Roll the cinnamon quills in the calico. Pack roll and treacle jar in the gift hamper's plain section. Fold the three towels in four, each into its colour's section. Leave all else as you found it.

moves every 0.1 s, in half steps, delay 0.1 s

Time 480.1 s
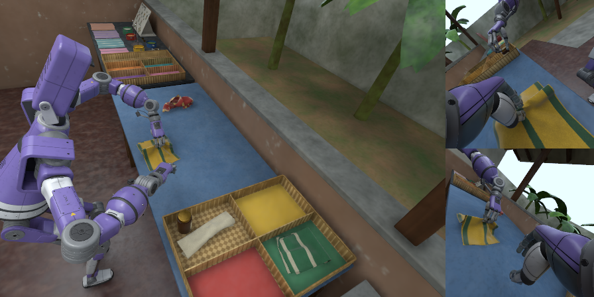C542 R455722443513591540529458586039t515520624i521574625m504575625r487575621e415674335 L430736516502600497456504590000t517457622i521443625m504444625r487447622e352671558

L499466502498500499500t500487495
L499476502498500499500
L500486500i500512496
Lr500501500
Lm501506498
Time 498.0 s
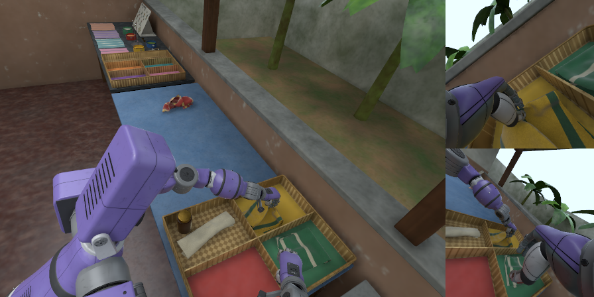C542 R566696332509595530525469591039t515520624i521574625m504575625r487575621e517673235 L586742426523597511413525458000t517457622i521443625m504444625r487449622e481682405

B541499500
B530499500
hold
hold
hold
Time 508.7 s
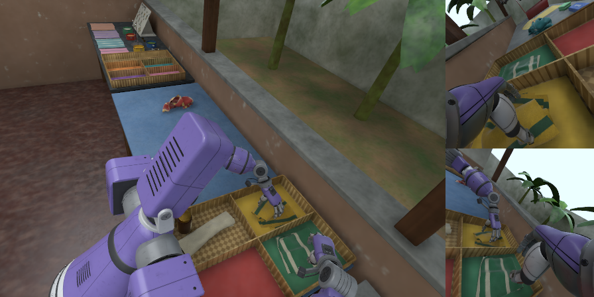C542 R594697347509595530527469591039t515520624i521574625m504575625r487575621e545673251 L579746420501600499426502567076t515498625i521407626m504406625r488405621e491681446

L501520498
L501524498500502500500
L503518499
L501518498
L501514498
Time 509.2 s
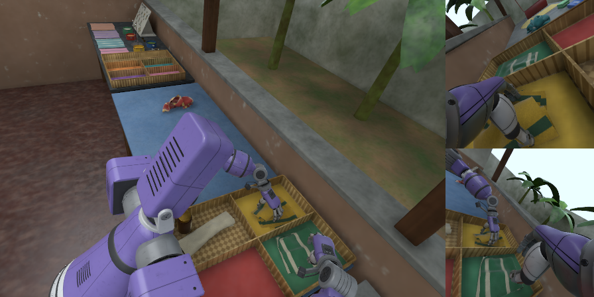C542 R594697347509595530527469591039t515520624i521574625m504575625r487575621e545673251 L579751419501600499427502568082t515502624i521405626m504405625r488405621e492684445

L500510500t500502500i500497500m500498500r500497500
L500504500498502499500
L499502502t500504500i500496499m500496500r500496500
L499504502500502500500t500504500i500497499m500496500
L498504503500502500500t500506500i500495500m500494500r500497500
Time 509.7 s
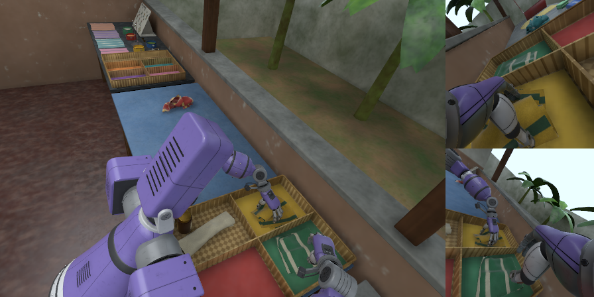C542 R594697347509595530527469591039t515520624i521574625m504575625r487575621e545673251 L579752419502600498427503569087t515504624i521402625m504402625r488401622e492685445

L498502503500502500500t500505499i500497500m500495500
L495502504500504500500t500505499i500497500m500494500r500496500
L495502504t500501500i500499500m500495500
L497502505500502500500t500501500i500498500m500494500r500496500
L498502503500502500500
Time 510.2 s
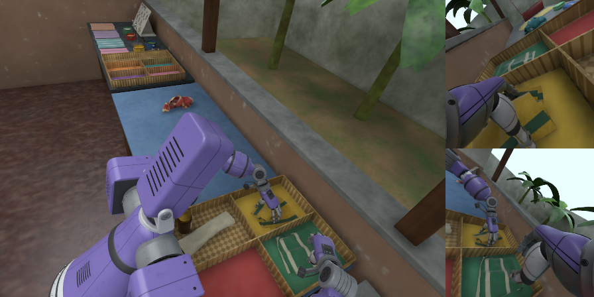C542 R594697347509595530527469591039t515520624i521574625m504575625r487575621e545673251 L578752420502600498429503570096t515511623i521396625m504395625r488396622e492685445

L498502503500504500500t500502499i500498499m500494499r500497500
Li500497499
L498502503500502500500t500504498i500494497m500494498r500497499
L498502503500502500500i500493497m500496498
L498502503500504500500t500501500i501495498m500499499r500499499
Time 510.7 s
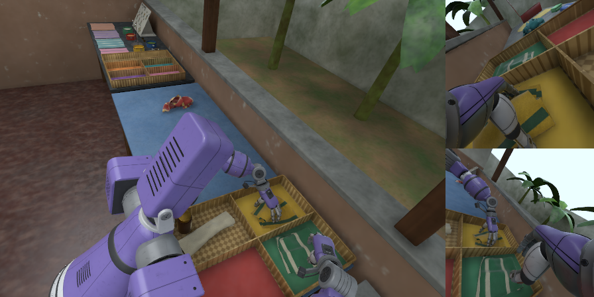C542 R594697347509595530527469591039t515520624i521574625m504575625r487575621e545673251 L578753421503600498431504572096t515513622i521394624m504388624r487392621e491686445

L498502503t500503499i501491495m500498499r500497498
L498502503499502502500t500504497i501488492m500499498r500495497
L497504505500502500500t500505497i501488491
L498504503500504500500t500503498i500497497m500501499
L498504503t500503499i499501501m500499499r500497499
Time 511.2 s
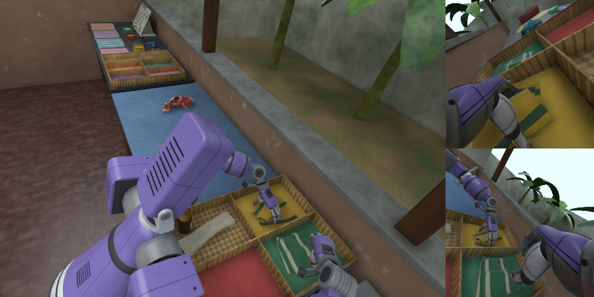C542 R594697347509595530527469591039t515520624i521574625m504575625r487575621e545673251 L577753422503600497433504574096t515519619i522383617m504386621r487387618e491687445

L498504503500502500500t499504498i499502502m500497498r500496497
L498504503m500496497
L498504503500502500500t500503498i500498498m501495496r500496497
Lt499503498
hold
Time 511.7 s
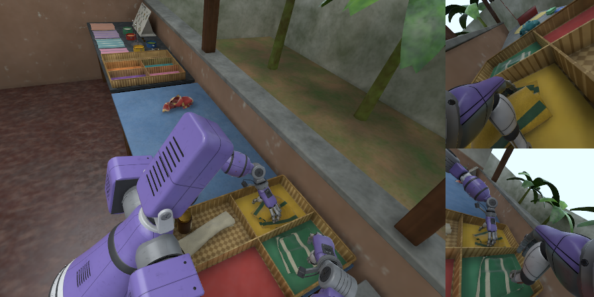C542 R594697347509595530527469591039t515520624i521574625m504575625r487575621e545673251 L577754423503600497434504575096t514523617i521383618m504381617r487382615e491688445

Lt500502498i500499499m500500501
Lt501501499
hold
Lt501500500
L502498501502500501500t501498501i500499499m500502500r500503502
L503494499t500496502i500501501m500503501r500505504
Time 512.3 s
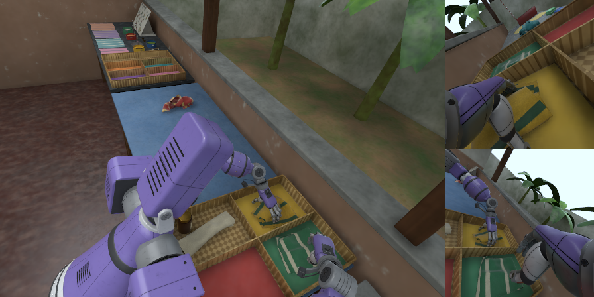C542 R594697347509595530527469591039t515520624i521574625m504575625r487575621e545673251 L577754423503600497434504575096t515525615i521382616m504380618r487381614e491688445

L501490498503500502500t500499501i500500501r500501501
L502486497504498505500t500498502i500503503m499503503r500501501
L502484497506498506500t500497502i500505503m499504503r500502501
L503484495506498506500i500502501m499500500r500505503
L503486495504498505500t500494502i500504502m500502500r500506503
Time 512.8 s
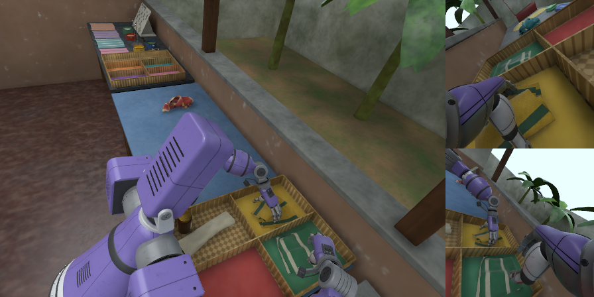C542 R594697347509595530527469591039t515520624i521574625m504575625r487575621e545673251 L577751423499600501434499575096t515521618i521385619m504385621r487385617e493685444

L504492493504498505500t500498501i500504503m500505503
L505496491505496503500t500494504i500509506m500509506r500505503
L506496490503494502500t500497502i500502501m501500500r500502501e509484496
L506496490502494504500t500492502i500506502m500502500r500504502
L508496491502494504500t500497501i500504502m500505501r500504501
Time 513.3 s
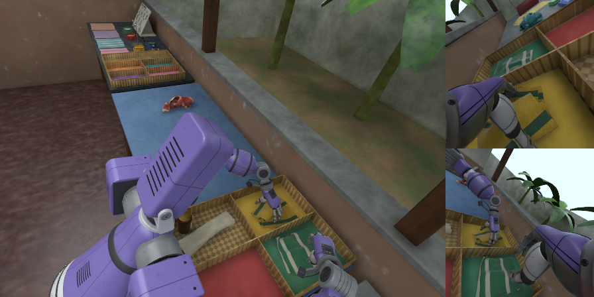C542 R594697347509595530527469591039t515520624i521574625m504575625r487575621e545673251 L578749421496600505431494572096t515514622i521392623m504390623r487392621e495682443

L506498490503494502500t500494502i500509503m500511503r500509501
L506498490503494502500t500494502i500509502m500510502r500505500
L506498490502494501500t500492502i500508501m500510501r500508500
L506498494502496501500i500505500m500505500r500504500
L504500498500498500500t500494500i500504500m500505500r500504500
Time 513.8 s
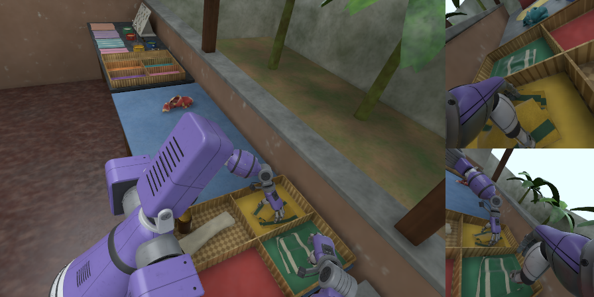C542 R594697347509595530527469591039t515520624i521574625m504575625r487575621e545673251 L580749418493600507427490568087t515505624i521403626m504403625r487402622e497679442

L500504500498498499500i500504500m500504500r500504500
L498508499496500495500r500504500
L497512501492500493500t500498500i500502500
L499514502492500490500t500492501i500505500m500503500
L498516503492500490500t500498500i500501500m500501500r500503500
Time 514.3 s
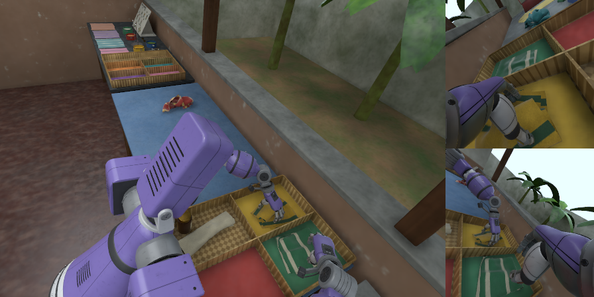C542 R594697347509595530527469591039t515520624i521574625m504575625r487575621e545673251 L580750418496600503426495567077t515499624i521408626m504407625r488407622e496681442

L499512502493500491500i500499500r500501500
L497510501494500494500t500503500m500499500
L500510500496500495500t500503500r500499500
L499510502
hold
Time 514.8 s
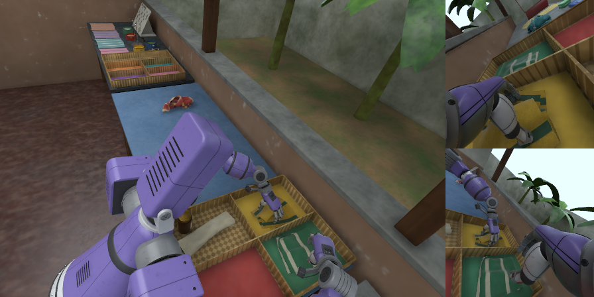C542 R594697347509595530527469591039t515520624i521574625m504575625r487575621e545673251 L580752418503600498426504567075t515498625i521408626m504408625r488408622e493685444

hold
Lt501504500i500498500m500498500r500498500
L496510502t501506499i500496500m500496500r500496500
L495510504500502500500t501507499
L495510504499504502500t501507499i500497500m500497500r500497500
L495508504t501507500i500498500m500497500r500497500
L495508504498504499500t501506500i500498500m500497500
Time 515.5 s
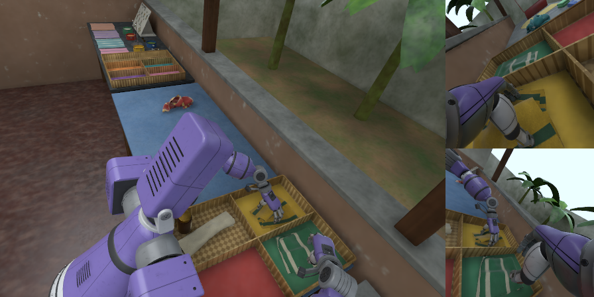C542 R594697347509595530527469591039t515520624i521574625m504575625r487575621e545673251 L580752418502600499427503568084t515503624i521404626m504404625r487404622e493685444

L494508506t501505500i500497500m500496500r500497500
L494508506500504500500t501505499i500496500m500494500r500496500
L496508507m500494500
L496508507500504500500t500504499i500497500m500493500r500496500
Li500498499m500495499
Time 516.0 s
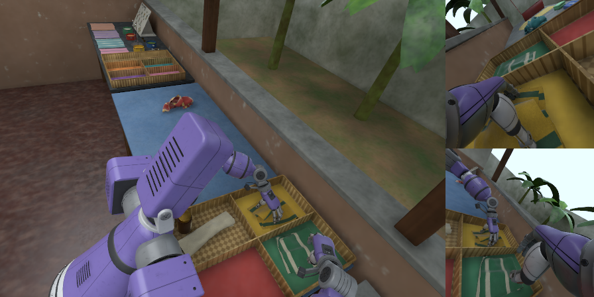C542 R594697347509595530527469591039t515520624i521574625m504575625r487575621e545673251 L579752419502600498429503570096t516511624i521399626m504399625r487399622e493686444

L495508504499504502500t500504499i500496499m500494499r500497500
L495508504t500502499m500495499
L495508504t500503499i500494498m500494500r500497499
L497508505500502500500i500495498
L497508505500504500500t500503499i501495498m500496499r500497499
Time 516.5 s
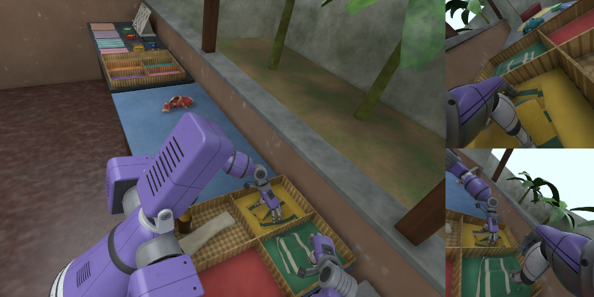C542 R594697347509595530527469591039t515520624i521574625m504575625r487575621e545673251 L579752420502600498431503572096t515514622i521395624m504392625r487395622e492686444

L497510505i500498499r500497499
L496510507498502499500t500503498m500498498r500497499
L494510506498502499500t499504498i500495498m500497498r500497498
L494512506500502500500t499502498i500495497m500498498r500498499
L496512507500504500500t499503497i500491495r500497498
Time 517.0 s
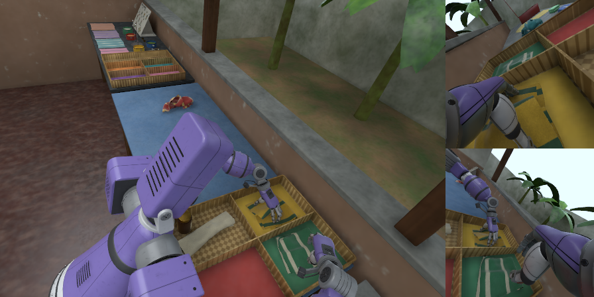C542 R594697347509595530527469591039t515520624i521574625m504575625r487575621e545673251 L578753421503600498432503574096t515517621i521393624m504388623r487390620e492687444

Lt500502497i500496495m500501499
L495510504t500504496i500496496m500499499r500496498
L495510504t500506496i500498498m500497497r500495497
Lt501505497i500498500
Lt500501501i500497500m501500500r500499499
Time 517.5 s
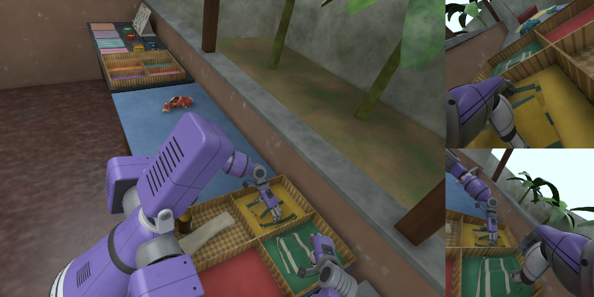C542 R594697347509595530527469591039t515520624i521574625m504575625r487575621e545673251 L578754422503600498434503575096t515523616i521385618m504384620r487385617e492688444

Lt500497502i500499499m500502502r500504503
Lt500492504i500502500m500504502
Lt500489504i500505501m500506502r500504503
Lt500491504i500503502m500505502
Lt500493503
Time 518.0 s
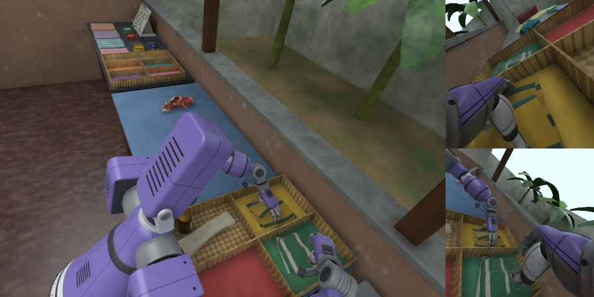C542 R594697347509595530527469591039t515520624i521574625m504575625r487575621e545673251 L577754423502600498434503575096t515521617i521386618m504386620r487388619e492687444

Lt500493503r500501500
L499510502497502501500t500495502r500502501
Lt500497501i500499499
Li500499500r500502501
hold
